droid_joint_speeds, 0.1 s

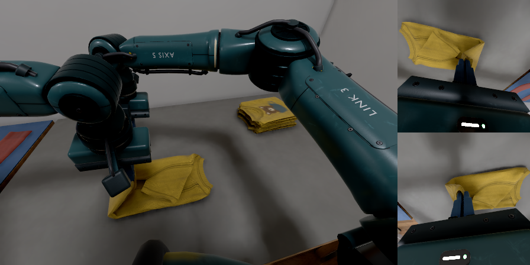R joints 109 1 -100 70 -67 82 68, 475 77 913, -1 10 -100, 0 -100 -10, 3. L joints 112 28 -93 124 100 -91 94, 347 75 912, 18 8 -98, 0 100 8, 2. Torso joints 255. Base. Head -14 39. Camera 112 -21 1194, 75 -19 -63, -25 -97 0

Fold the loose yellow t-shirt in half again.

[0.00, 0.03, 0.00, 0.03, 0.00, -0.01, 0.00, 0.99, 0.00, -0.03, 0.00, -0.02, 0.01, -0.01, 0.01, 1.00, 0.000, 0.000, -0.150, 0.00, 0.00, 0.00]
